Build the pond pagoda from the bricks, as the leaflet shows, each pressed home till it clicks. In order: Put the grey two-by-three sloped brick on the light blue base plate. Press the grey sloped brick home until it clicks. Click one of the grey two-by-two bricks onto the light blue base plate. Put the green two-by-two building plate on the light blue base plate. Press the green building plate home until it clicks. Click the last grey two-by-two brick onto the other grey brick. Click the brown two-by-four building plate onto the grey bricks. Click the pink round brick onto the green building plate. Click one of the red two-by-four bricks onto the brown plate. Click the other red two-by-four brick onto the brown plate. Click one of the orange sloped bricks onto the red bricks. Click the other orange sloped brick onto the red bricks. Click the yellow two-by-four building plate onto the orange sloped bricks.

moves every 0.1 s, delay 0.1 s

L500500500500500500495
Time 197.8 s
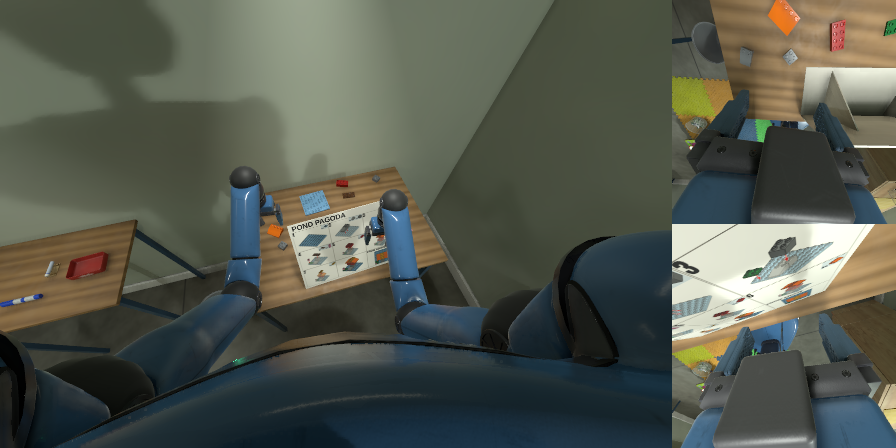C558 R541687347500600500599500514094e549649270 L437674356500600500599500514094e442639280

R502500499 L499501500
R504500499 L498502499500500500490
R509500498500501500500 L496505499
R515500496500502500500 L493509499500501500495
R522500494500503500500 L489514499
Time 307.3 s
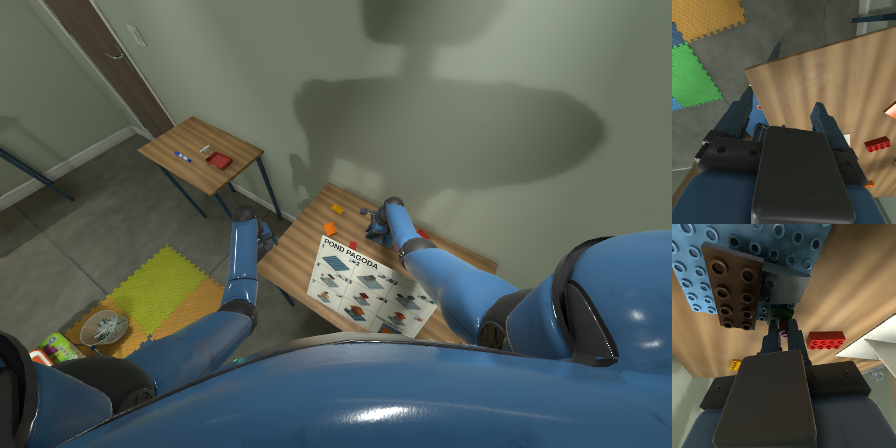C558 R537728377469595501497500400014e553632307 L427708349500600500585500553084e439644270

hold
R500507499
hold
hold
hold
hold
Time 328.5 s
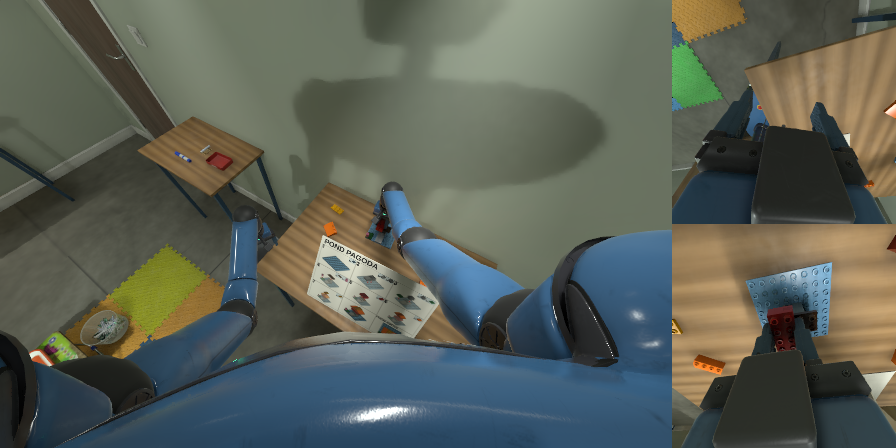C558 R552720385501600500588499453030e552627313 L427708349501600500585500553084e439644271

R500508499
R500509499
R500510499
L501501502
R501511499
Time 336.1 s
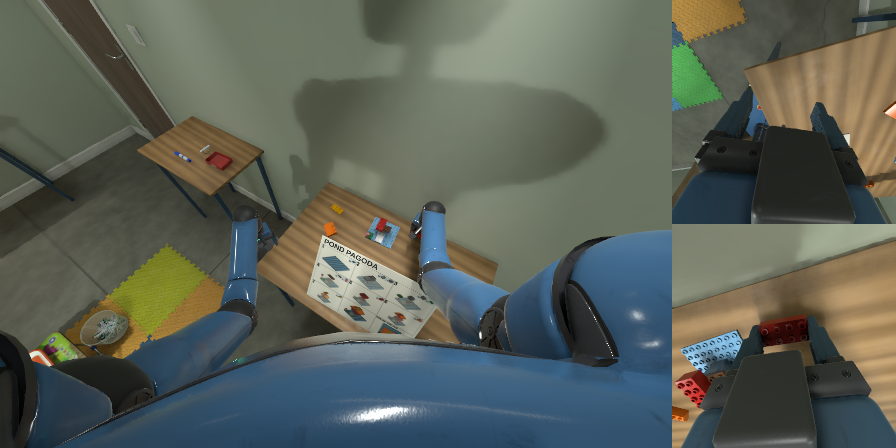C558 R595723376513598517582499443062e564640293 L427708348500600499585500553084e439644270

R490493501500481500500
R490493502500482500500
R490494502500482500500
R490494502500481500500
R489494501500481500500
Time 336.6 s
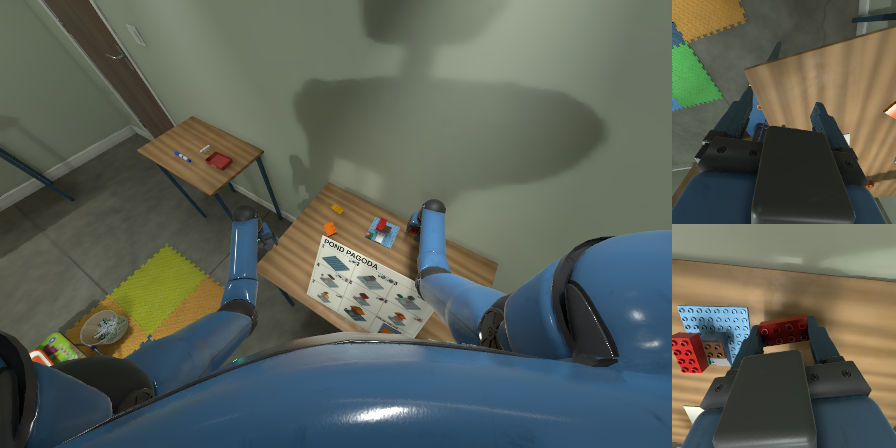C558 R589719377506598520597499475062e563641290 L427708348500600500585500553084e439644270

R489495502500482500500
R489496501500482500500
R489496501500481500500
R488497501500481500500
R488497501499482500500
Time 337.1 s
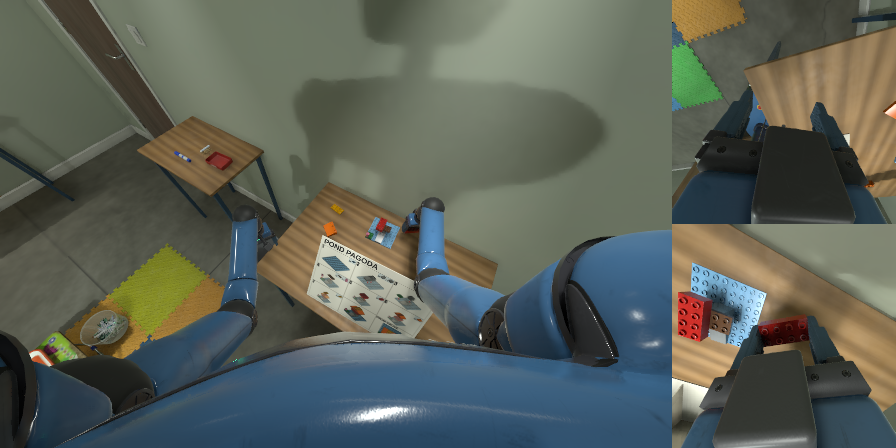C558 R583717377499598521599499511062e562642290 L427708348500600499585500553084e439644270

R487498501499482501500
R487499501500481501500
R488499501500481500500
R488498501500482500500
R488498500500482500500
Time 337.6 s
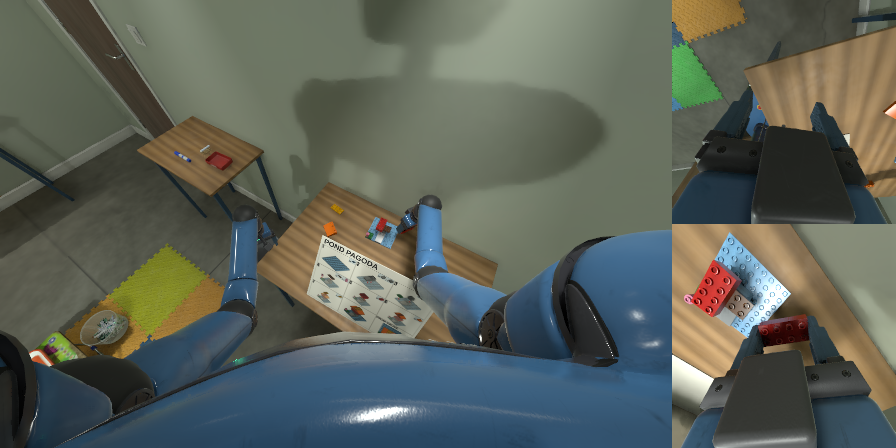C558 R576716378491598519589500545062e562641291 L427708348500600499585500553084e439644270

R487499500500481500500
R487499500500481500500
R487499501500482500500
R486499501500482500500
R486501501500483500500
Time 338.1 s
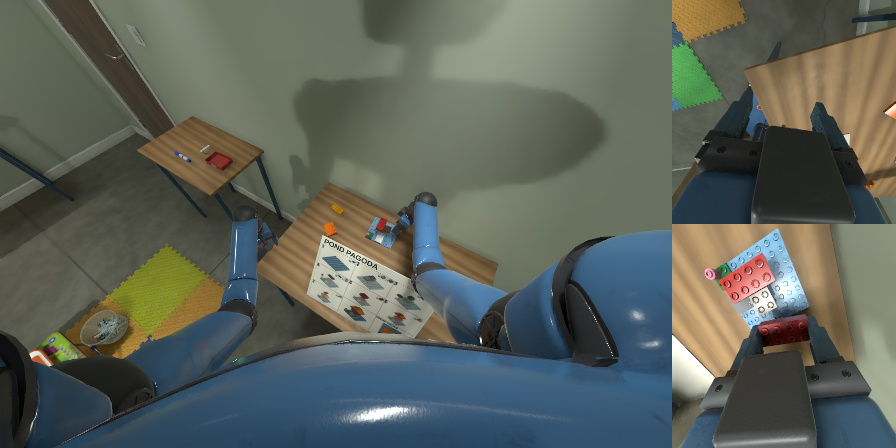C558 R569715378485598514568499573062e561640294 L427708348500600499585500553084e439644270

R485503501500486500500
R486504502500489500500
R488505502500492500500
R491504502500496500500
R494502502
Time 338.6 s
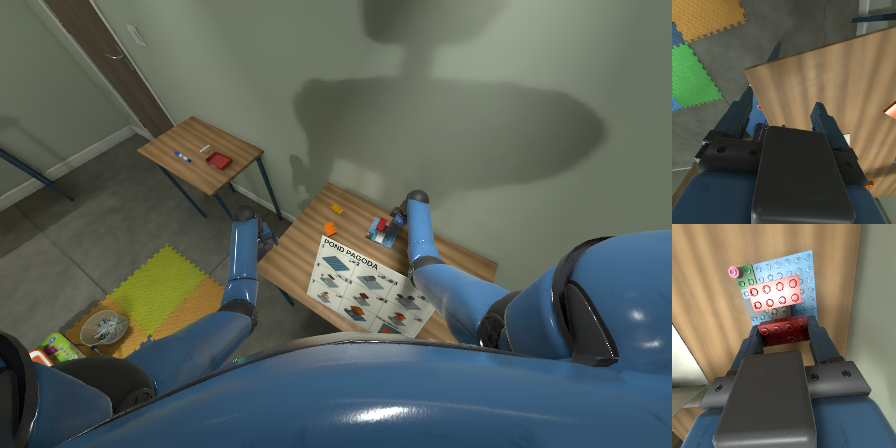C558 R562717379483598510549499587062e559638297 L427708348500600499585500553084e439644270

hold
hold
R500500500
hold
hold
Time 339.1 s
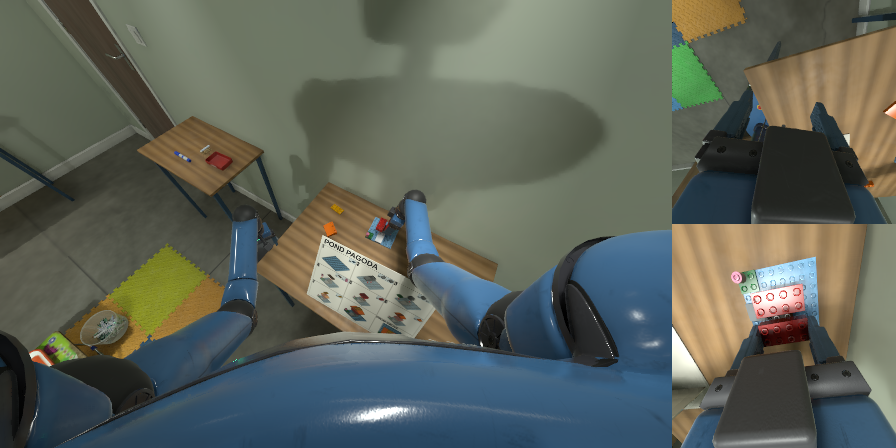C558 R560718380482598510547499588062e558638298 L427708348500600500585500553084e439644270

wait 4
R499500500
R497500501
R496500501
R497500501
hold
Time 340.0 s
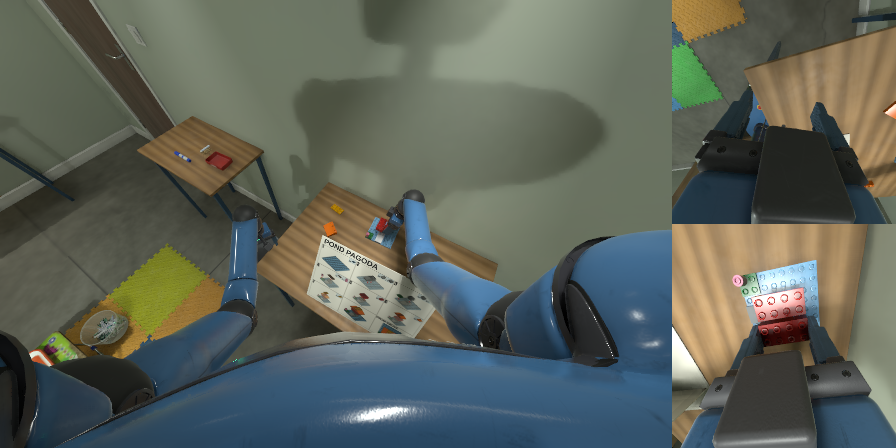C558 R559718380483598510547499588062e558637298 L427708348500600499585500553084e439644270

R499500500
hold
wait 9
R499500501
hold
R500500500
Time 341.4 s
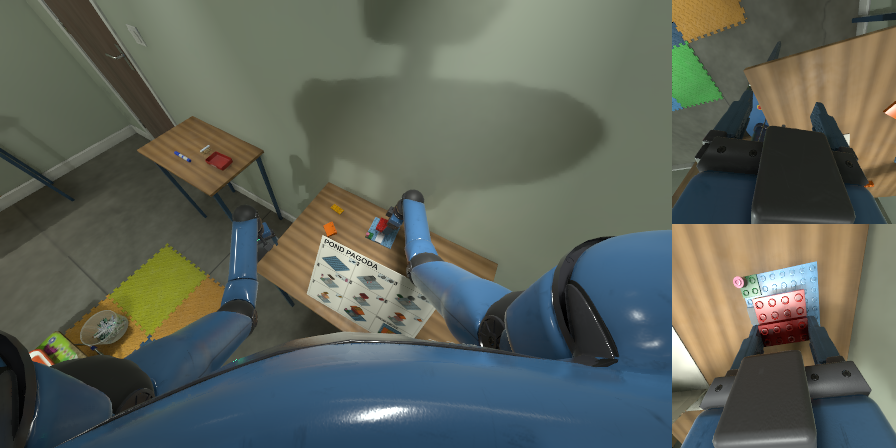C558 R558718380483598510547499588062e558637299 L427708348500600500585500553084e439644270

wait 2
R500501499
hold
R500501500
hold
R500500500
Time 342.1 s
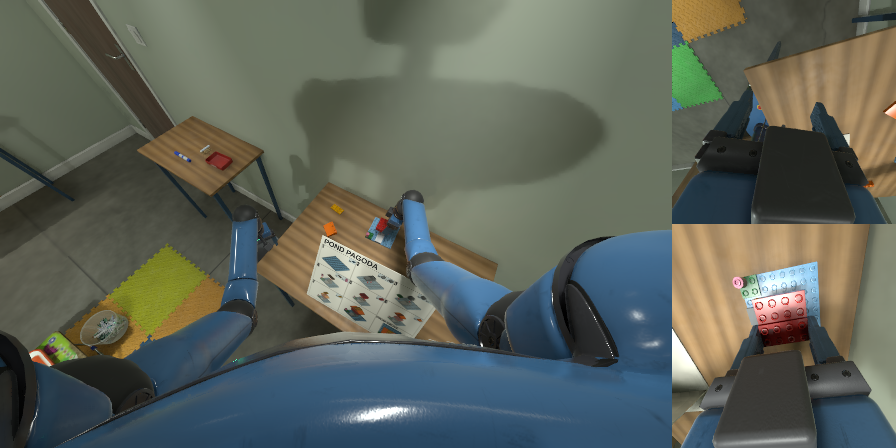C558 R558719380483598510547499588062e558637299 L427708348500600500585500553084e439644270

R500501500
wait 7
R500503500
R500504500
R500505500
R500507500
R500509500
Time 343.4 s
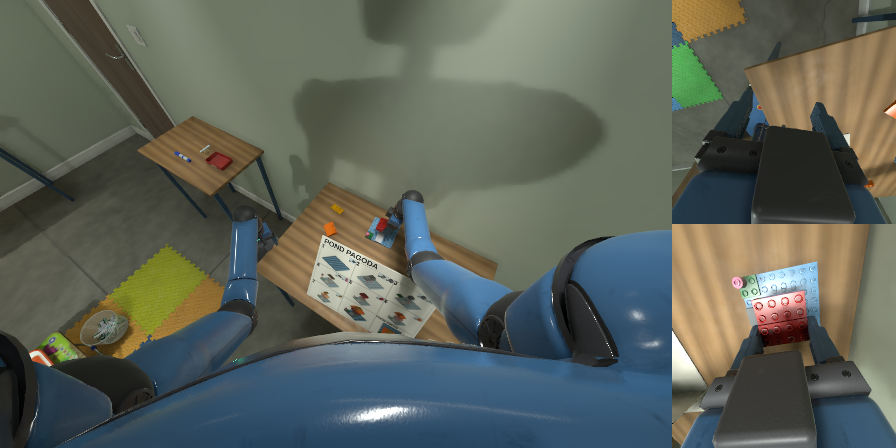C558 R558719381483598510547499588062e558637300 L427707349500600500585500553084e439644270

R499509500
R500509500
R500510500
hold
hold
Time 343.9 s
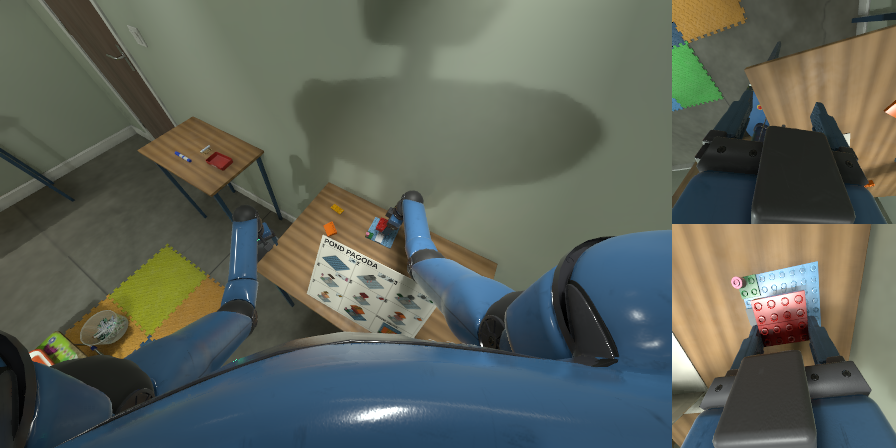C558 R558720382482598510547499588062e559636302 L427707349501600500585500553084e439644271

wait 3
R500508500
R500506500
R500504500
R500502500
R500501500
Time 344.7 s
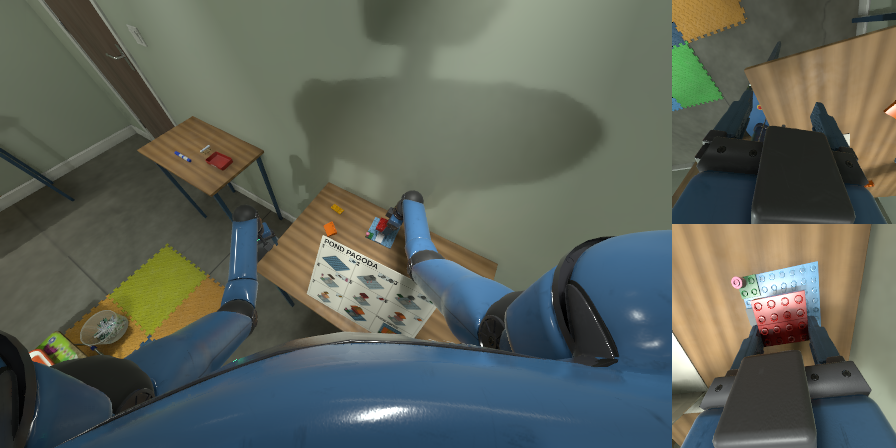C558 R558720381482598510547500588062e558637300 L427707349501600500585500553084e439644270

R500500499500500500515
hold
hold
R500500500
hold
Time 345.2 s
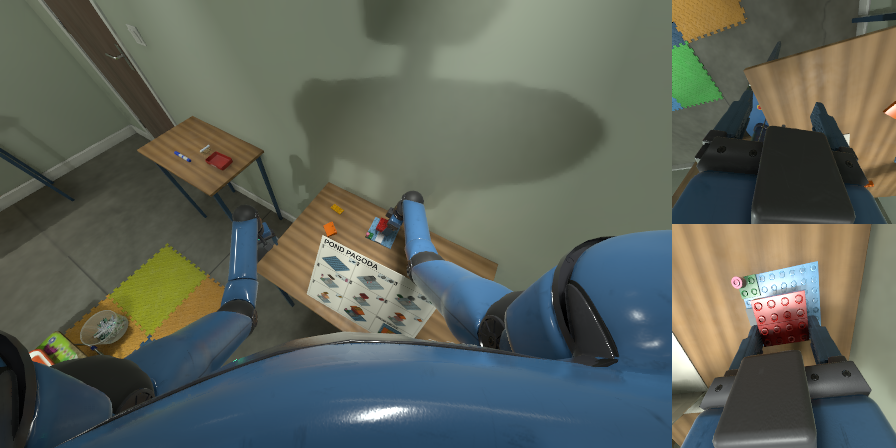C558 R558720380482598510547500588072e558637299 L427707348500600499585500553084e439644270

hold
hold
hold
R500498500 L499498502500503500495
R500497499 L499497505501508500500
R501494499 L498495508501513500500
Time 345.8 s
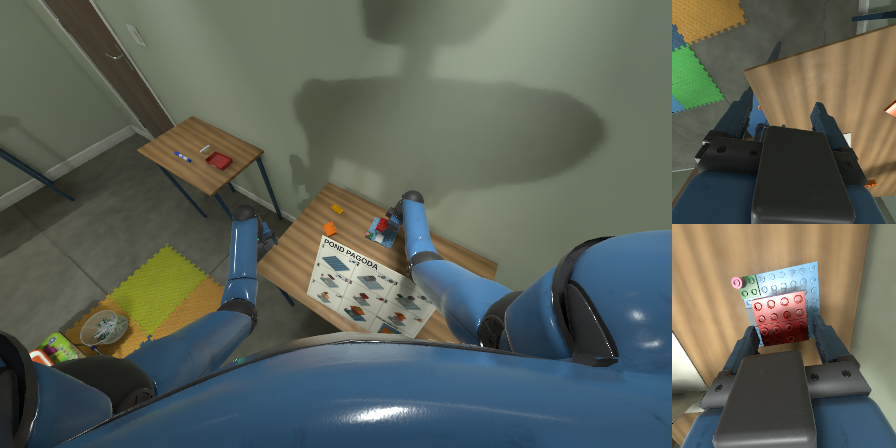C558 R558719380482598510547499588077e558637299 L427707349500600500587500550084e439644270

R501491499 L497494510502516500506
R502488499 L496493511502518500500
R503486499 L497494510501518500500
R505484498 L497493511501518500500
R506484496 L496493511502518500500
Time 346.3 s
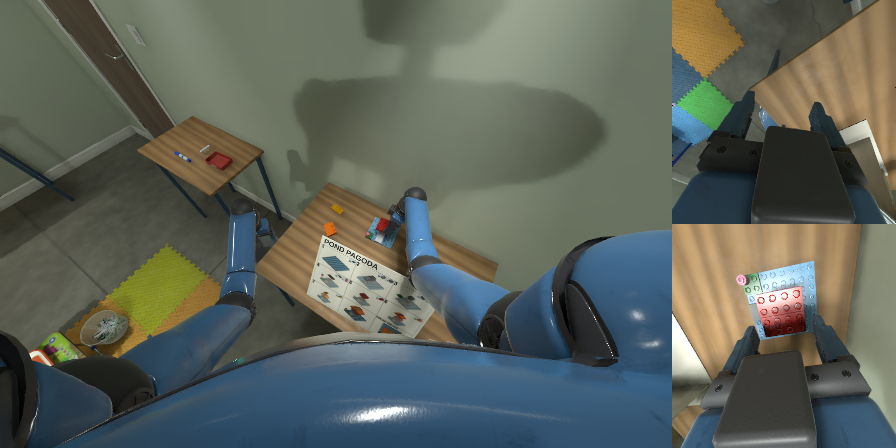C558 R559713380482598510547499588077e558638297 L425704355501600502598499520079e438642274

R507486496 L496493511502518500500
R508487496 L497493511502518501500
R507490496 L497493511502518501500
R505492497 L497493510502517500500
R503494498 L497494508501513500500
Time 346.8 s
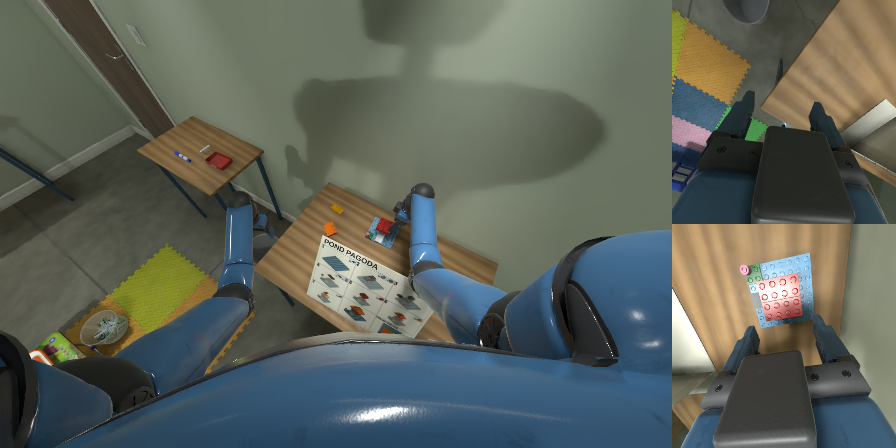C558 R563706378482598510547499588077e559640294 L423700361502600505599499486079e437640279

L499496505501509500500
R501499499 L500498503501505500500
hold
R500499500
hold
hold
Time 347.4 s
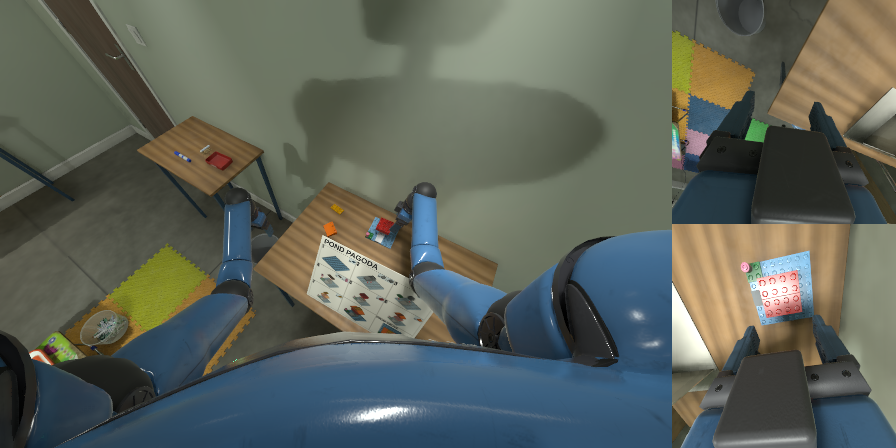C558 R564705377482598510547500588077e559640293 L423699363502600506597499474079e436639280

hold
B500500499
B500502495
B499504488
B499506481
B499508475
B499510469
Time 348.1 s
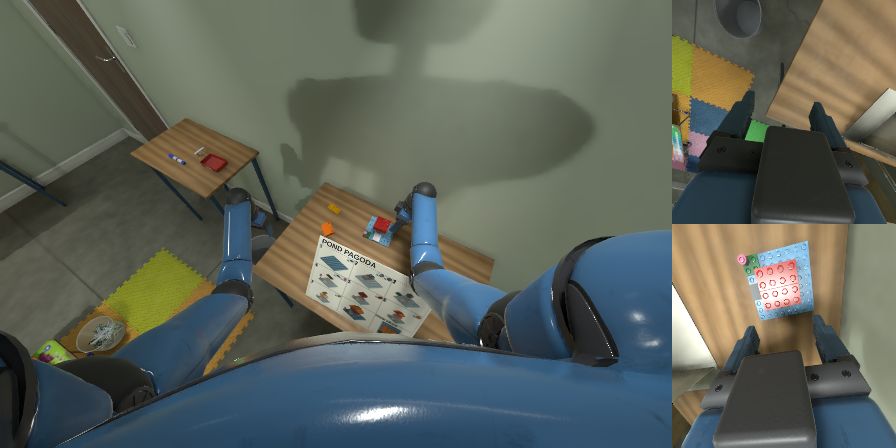C558 R564705377482598510547500588077e559640293 L423699363502600506597499474079e436639280

B498511463
B498513457
B499515451
B499517446
B498518442
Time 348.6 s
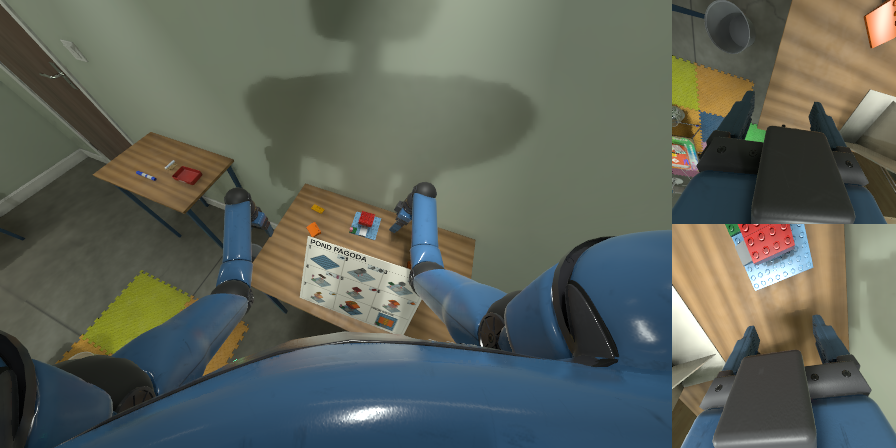C558 R564705377482598510547500588077e559640293 L423699363502600506597499474079e436639281

B497520437
B498521432
B498522429
B498523426
B498524423
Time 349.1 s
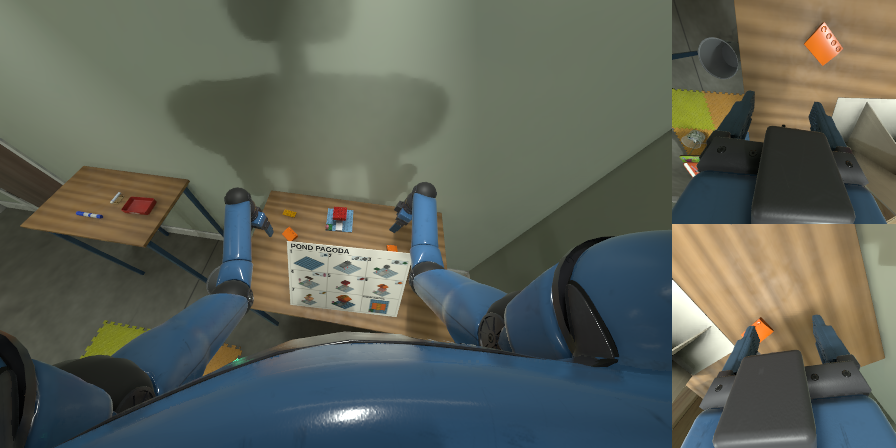C558 R564705377482598510547500588077e559640294 L423699363502600506597499474079e436639281

B498525421
B498526419
B498526417
B498526416
B498526416
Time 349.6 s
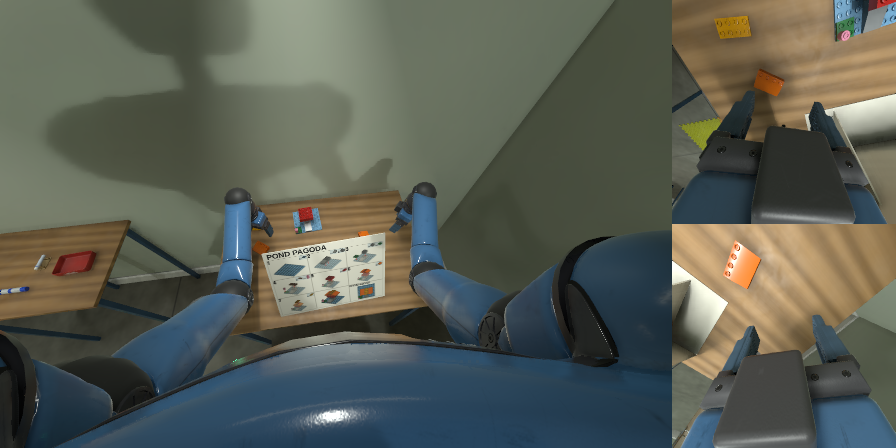C558 R564705377482598510547500588077e559640293 L423699363502600506597499474079e436639281

B498526416
R500500500 B498526416
B498526418
B498525420
B497524422
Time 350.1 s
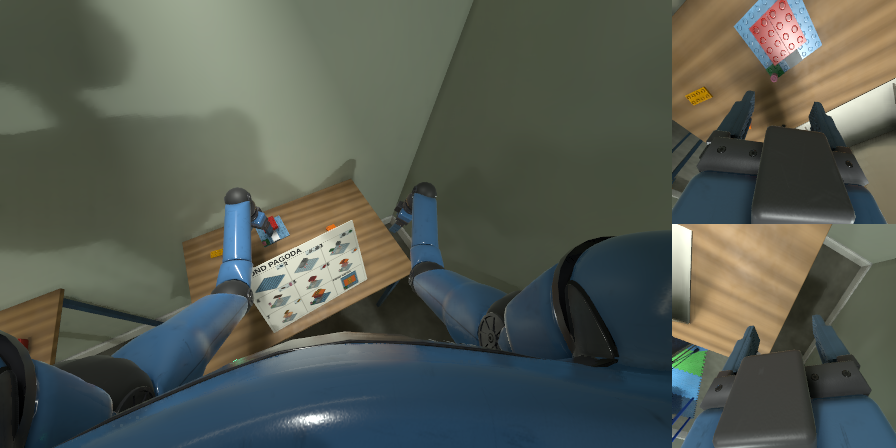C558 R564705377482598510547500588077e559640293 L423699363502600506597499474079e436639280

B497524424
B498523427
B499522430
B498520434
B498519438
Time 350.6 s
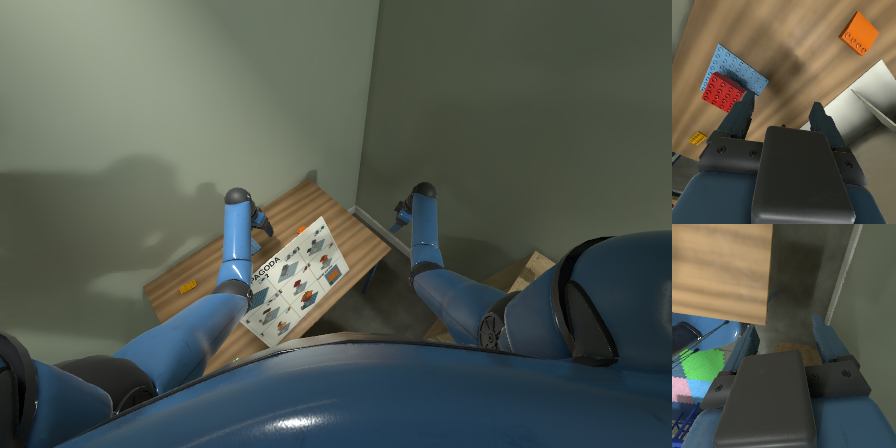C558 R564705377482598510547500588077e559640294 L423699363502600506597500474079e436639281

B498518444
B498516449
B498514454
B499513459
B499511465
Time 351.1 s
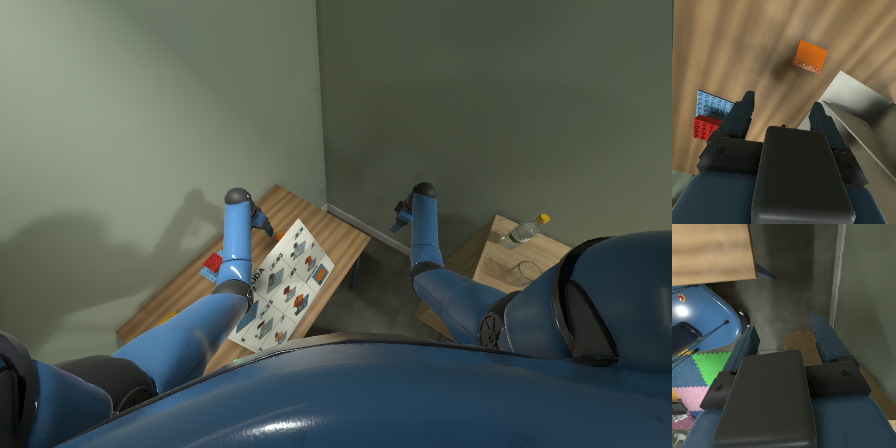C558 R564705377482598510547500588077e559640293 L423699363502600506597499474079e436639281

B499509471
B499507477
B499505483
B499503490
hold
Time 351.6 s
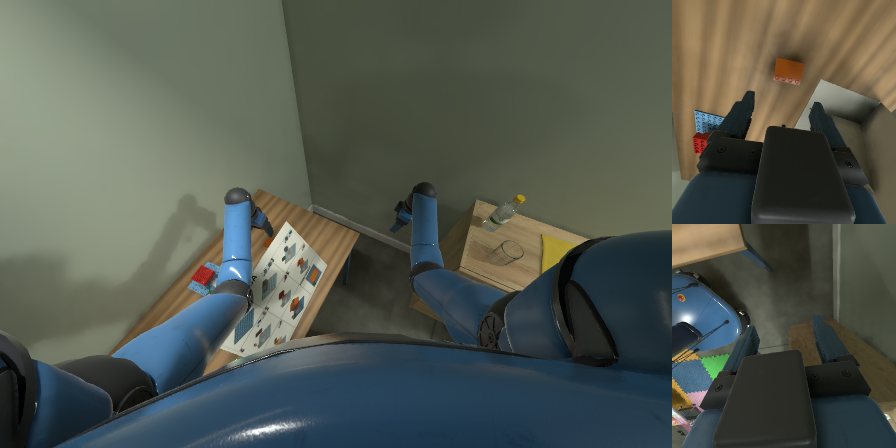C558 R564705377482598510547500588077e559640293 L423699363502600506597499474079e436639280

hold
hold
L500501500
L500504500
L501509500
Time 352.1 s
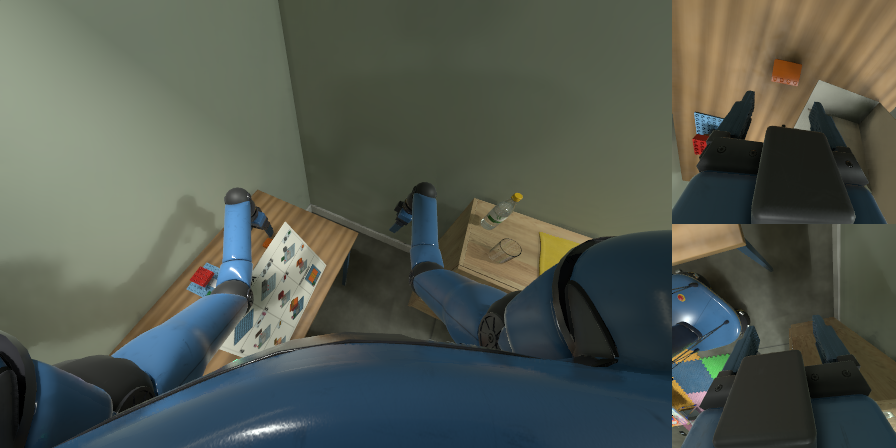C558 R564705377482598510547500588077e559640293 L423699363502600506597499474079e436639280

L502518501501501500500
L502527501
L502533502501501500500
L502535502
L502534501
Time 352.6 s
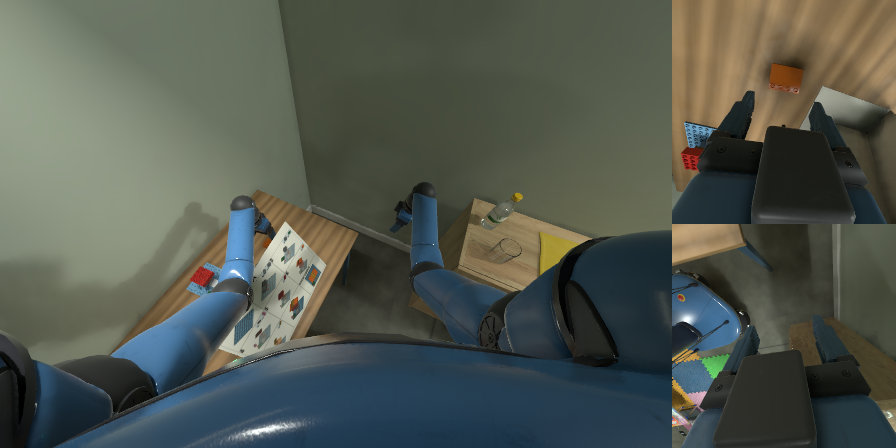C558 R564705377482598510547500588077e559640293 L424709364502600507596500473079e436638282

L501529501
L500520501
L500512501
L500505500
hold
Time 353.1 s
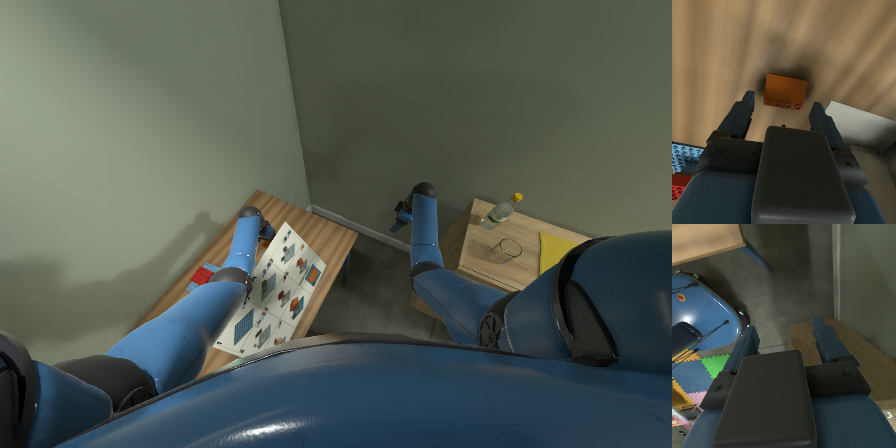C558 R564705377482598510547500588077e559640293 L424725364502600507596500473079e435634288

hold
hold
hold
L501503500
L501507501500501500500
L500512501
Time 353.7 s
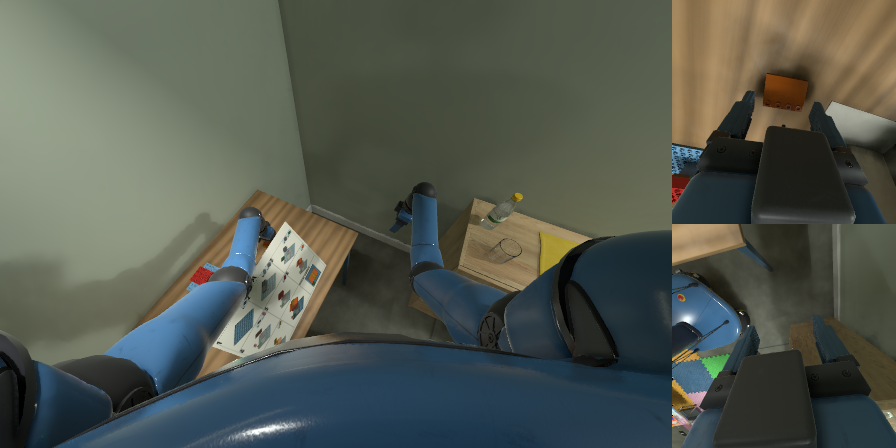C558 R564705377482598510547500588077e559640293 L424725364502600508596500473079e435634288

L500516501
L500513501
L500508500
hold
hold
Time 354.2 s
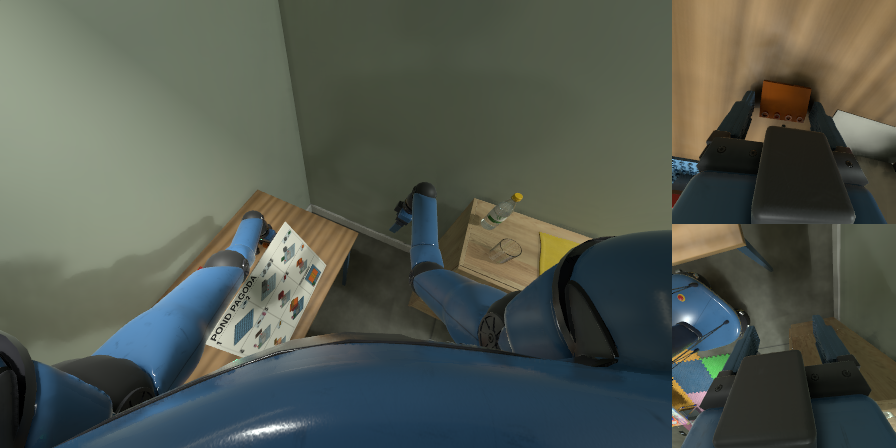C558 R564705377482598510547500588077e559640293 L425732365503600508596500472079e434627296

hold
hold
L500500500500500500470
hold
hold
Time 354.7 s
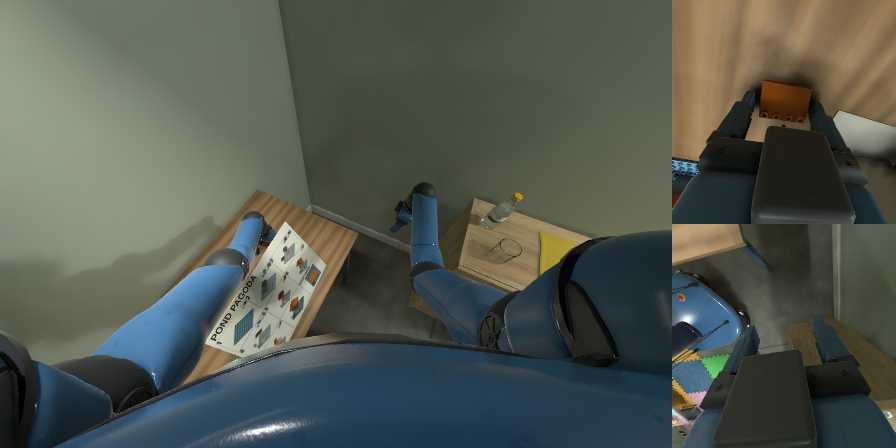C558 R564705377482598510547500588077e559640293 L425732365502600508596500472079e434627296

hold
hold
hold
hold
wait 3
L500497500
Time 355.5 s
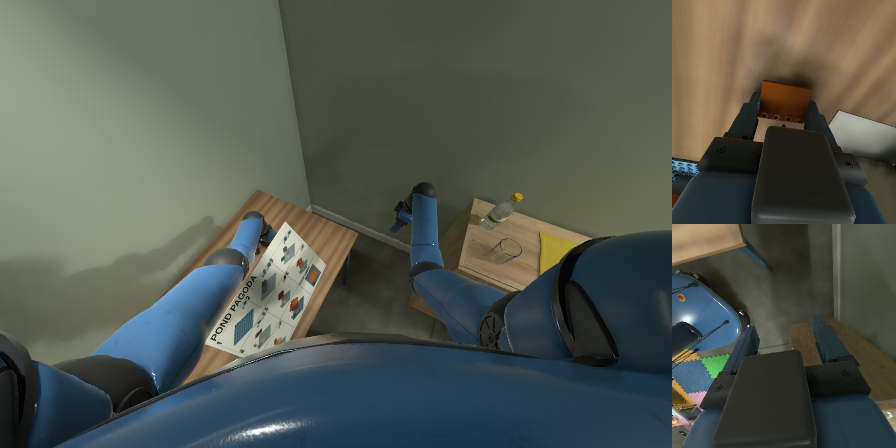C558 R564705377482598510547500588077e559640293 L425732365503600508596500472062e434627296

L499493500
L498487500
L496482500
L492476498
L487473495500501499500
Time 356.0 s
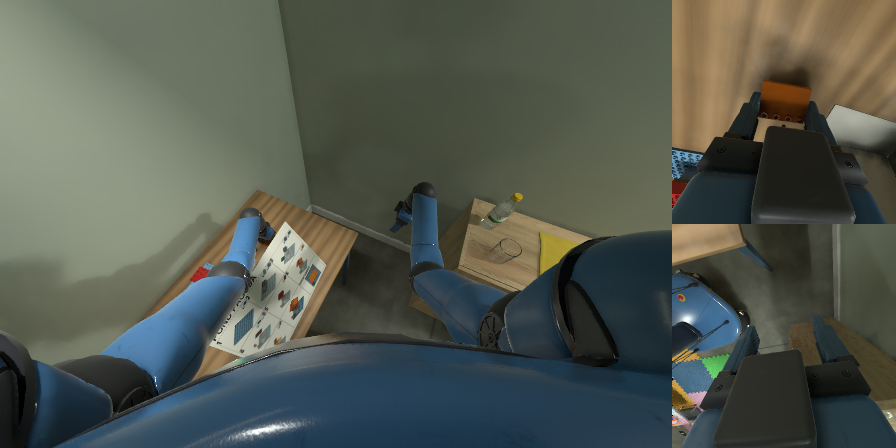C558 R564705377482598510547500588077e559640293 L423726365502600508596500472062e435632290

L478475490500502499500
L470479486500502500500
L466482483500502500500
L465484482500502500500
L464487480500502500500
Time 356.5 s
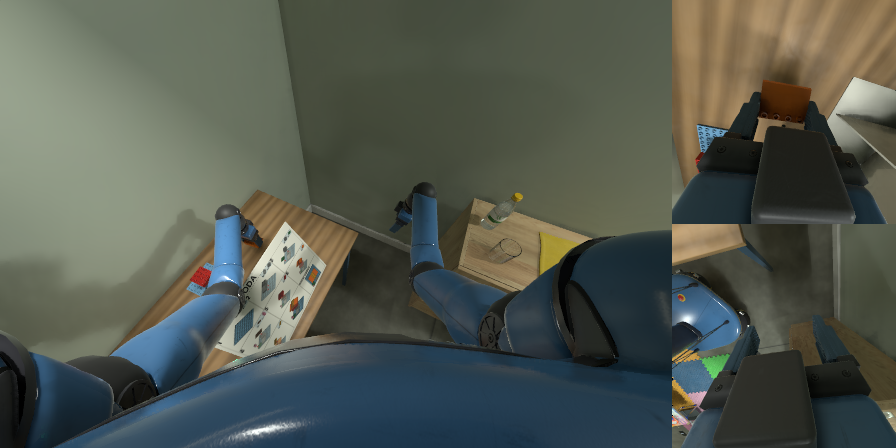C558 R564705377482598510547500588077e559640293 L409714358504600508595499469062e431639280

L463490479500502501500
L463493477499502501500
L463496476499502500500
L463497476500503500500
L464497477
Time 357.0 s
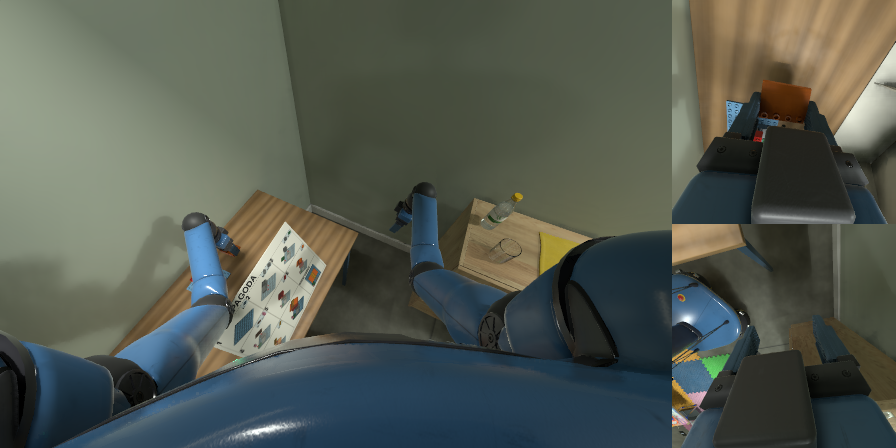C558 R564705377482598510547500588077e559640293 L388709346504600508594499465062e425641272

L464498476500502501500
L465499475
L472500475499501500500
L478502475499501500500
L484505478
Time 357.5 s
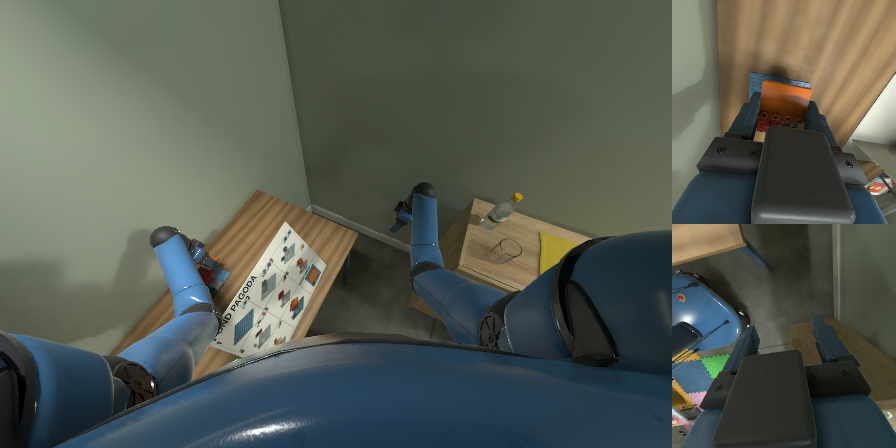C558 R564705377482598510547500588077e559640293 L372709334504600508592499462062e419642267

L489506482
L495506490
L498505497
L500503500
L500501500
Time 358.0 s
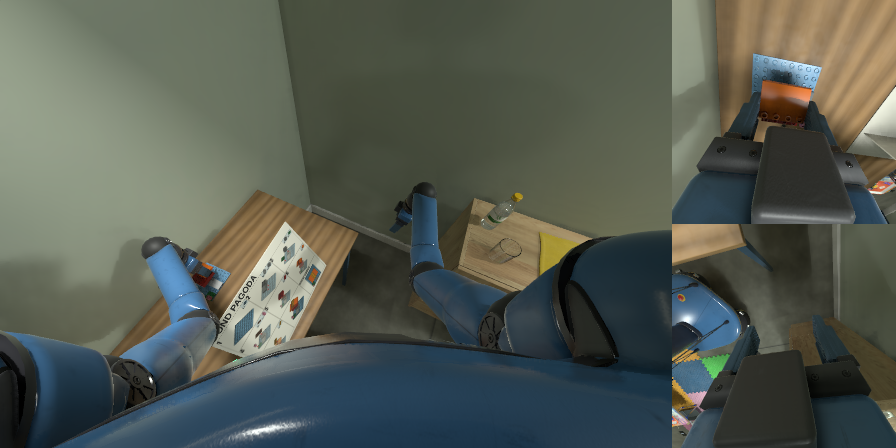C558 R564705377482598510547500588077e559640293 L367712326504600507592499461062e418643264

hold
hold
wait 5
L501501501
L502502501
L501502501
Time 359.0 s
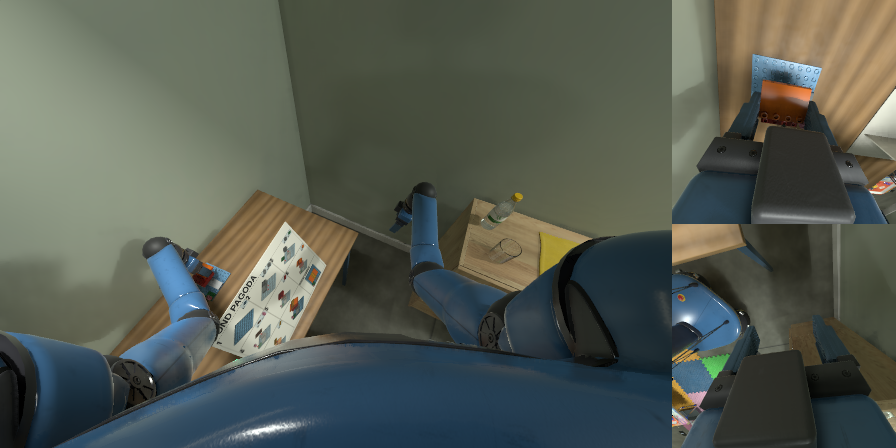C558 R564705377482598510547500588077e559640293 L367713327504600507592499461062e418643264

hold
L500501500
L500501500
hold
hold
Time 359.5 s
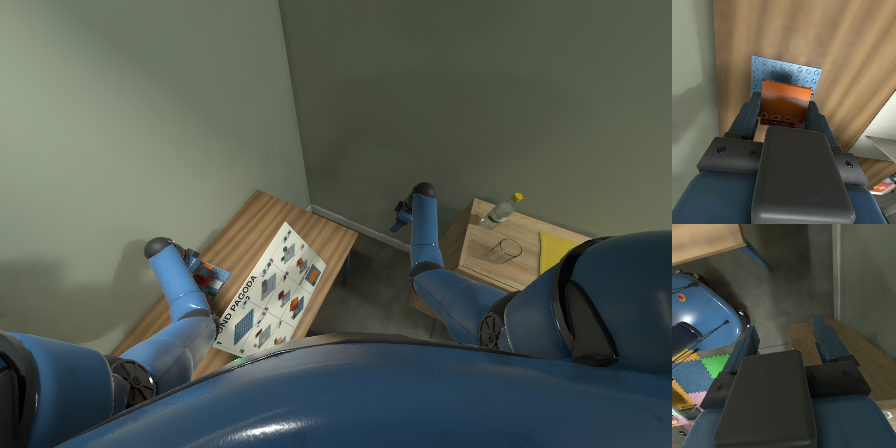C558 R564705377482598510547500588077e559640293 L367713327504600507592499461062e418643264

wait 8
L500500499
hold
hold
hold
hold
L500500500
L500501500
hold
L500500499
L500501499
hold
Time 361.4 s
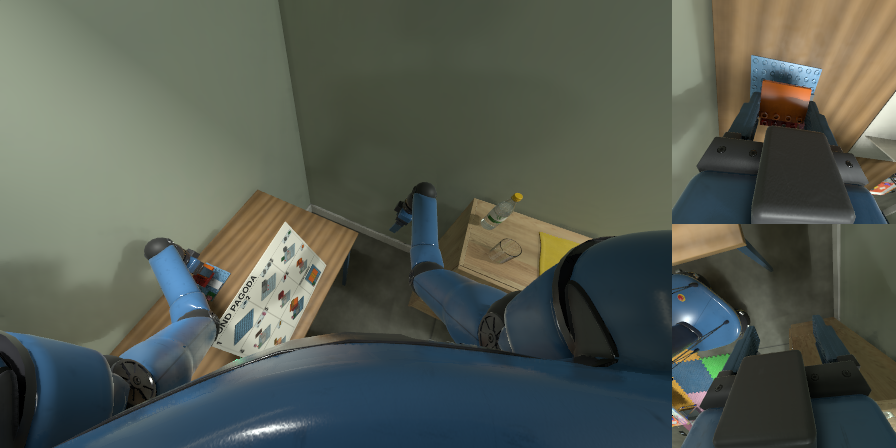C558 R564705377482598510547500588077e559640293 L367714327504600507592499461062e418643264

L500501500
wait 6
L500503500
L500505500
L500507500
L500509500
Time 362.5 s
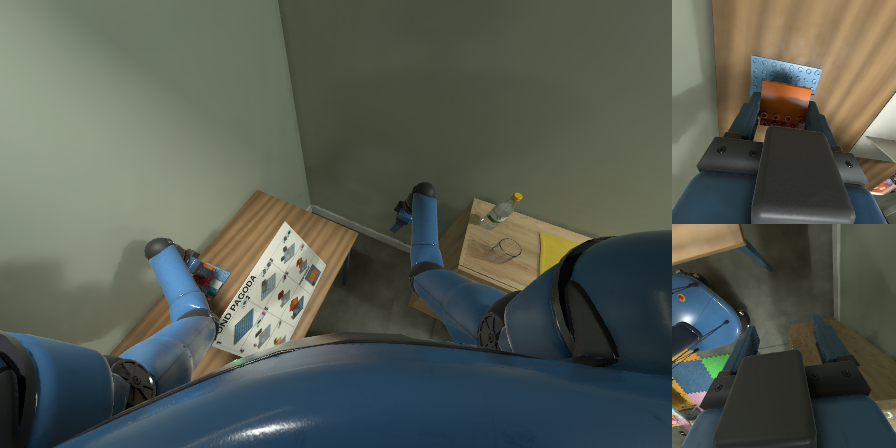C558 R563705377482598510547500588077e559640294 L367714327504600507592500462062e418642265

L500511500
L500512500
L500514500
L501516500
L501515500
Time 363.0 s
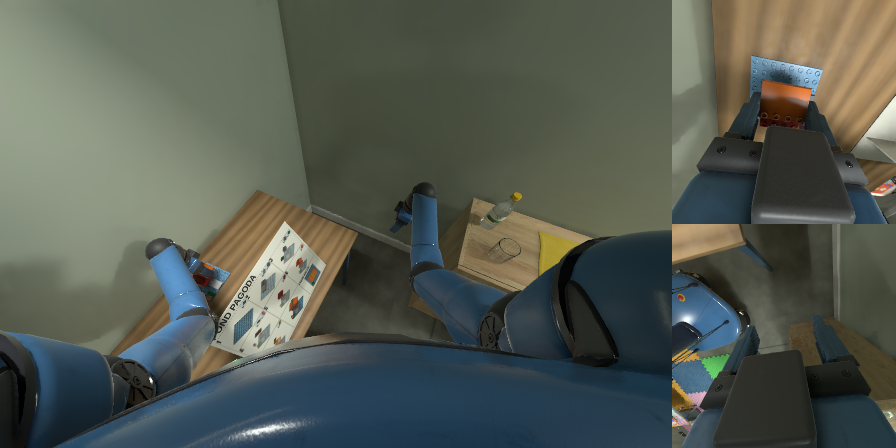C558 R563705378482598510547499588077e558640294 L366715328503600508592500462062e417642266

L501516500
hold
hold
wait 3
L501513500
L501510500
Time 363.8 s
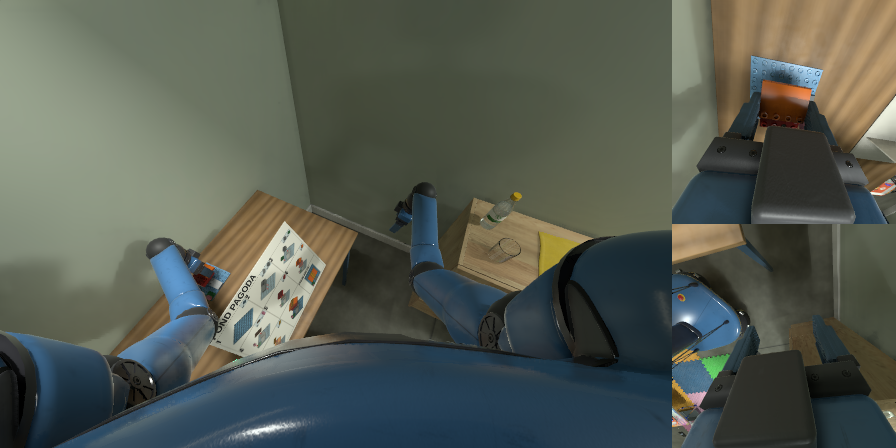C558 R563705378482598510547499588077e558640294 L366715328503600507592500462062e416642266

L500508500
L500505499
L500503499
L500502500
L500501500
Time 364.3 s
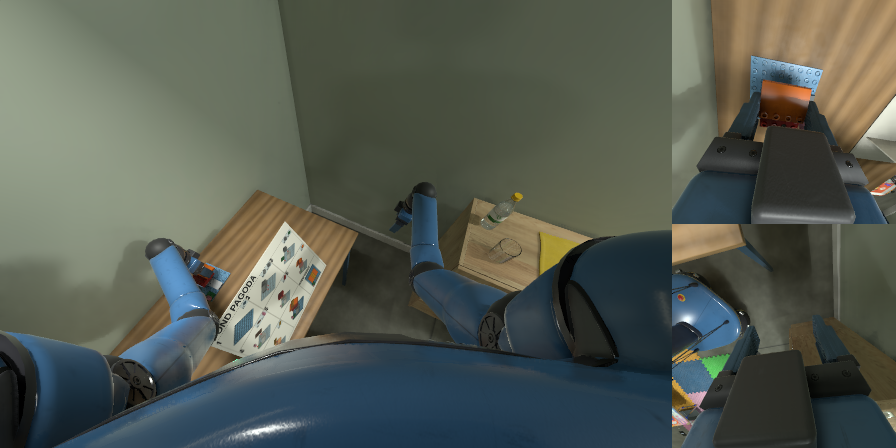C558 R564705377482598510547500588077e559640293 L367715327503600507592500462062e418642264

L500500500501500500516
hold
hold
hold
hold
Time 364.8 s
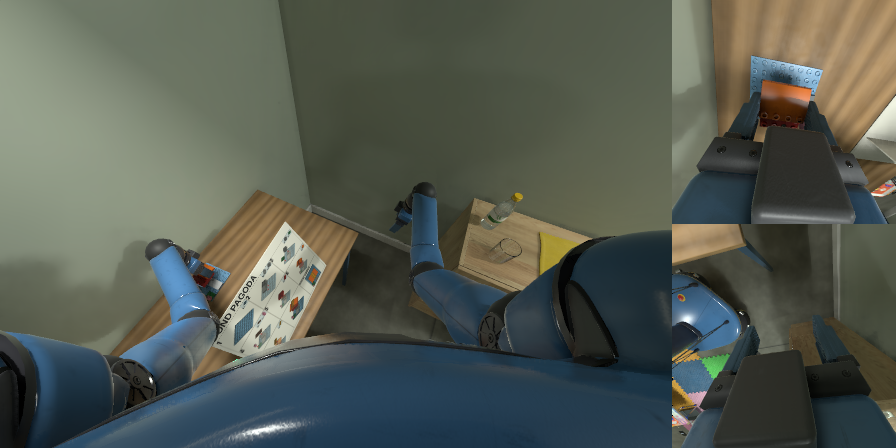C558 R564705377482598510547500588077e559640293 L367715327503600508592500462062e418643264

hold
hold
hold
R500498500 L501497500
R500491500e500491500 L501491500e500491501
R500483500e500482500 L500483500e499481501
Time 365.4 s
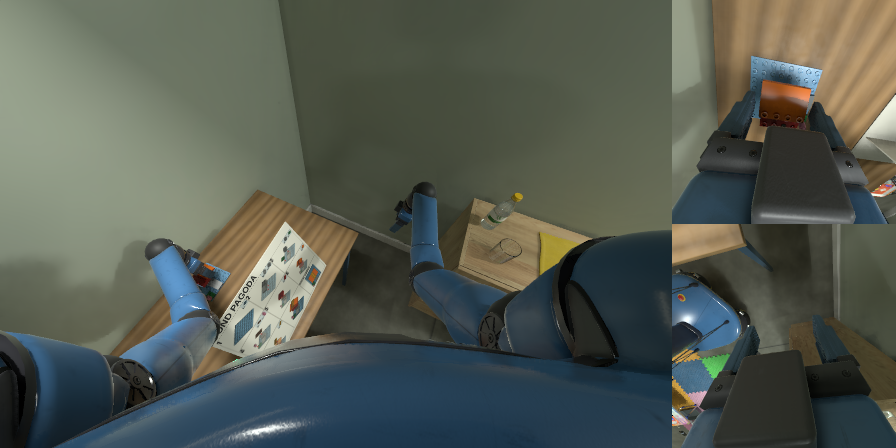C558 R564705377482598510547500588077e559640293 L367714327503600508592500462078e419643264

R500478500e500478500 L499478499e499477501
R500478499e500479500 L500478499e499479500
R500481499e500480500 L500482499e499479501
R500489499 L500489500
R500497500
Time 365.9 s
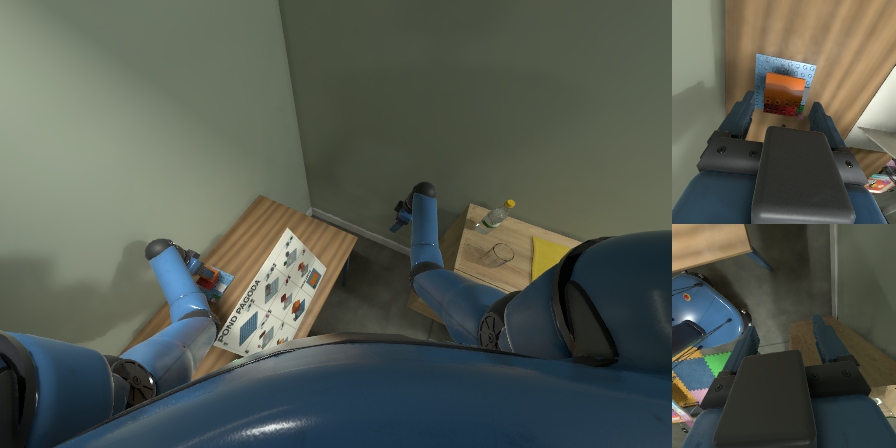C558 R564705377482598510547499588077e559641293 L367715327503600508592500462078e418644264

hold
hold
hold
hold
L500500497500499500500
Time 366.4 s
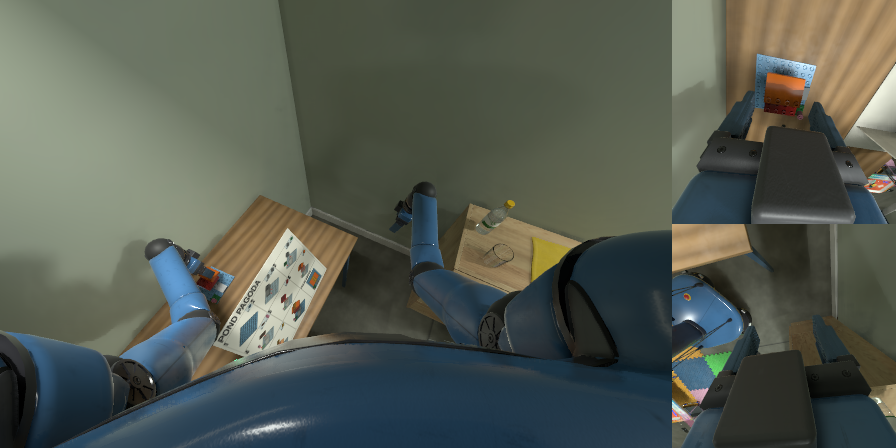C558 R564705377482598510547500588077e559640293 L367714327503600508592500462078e419643264

L500500493499498500500
L499501487499496500500
L498502482499494500500
L498503475499492500500
L497503470499489500500
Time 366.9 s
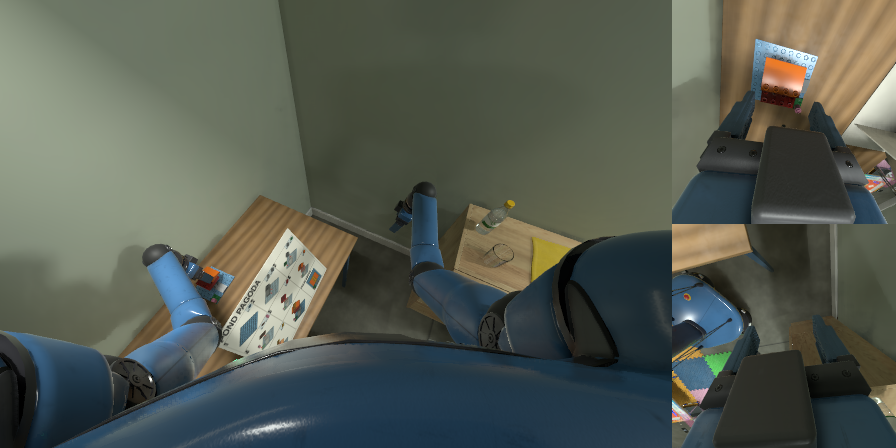C558 R564705377482598510547500588077e559640293 L367715321503600507594499467078e420644260

L497504464499487500500
L496505460499487500500
L496505458498486500500
L497505458498486500500
L497506459498486500500
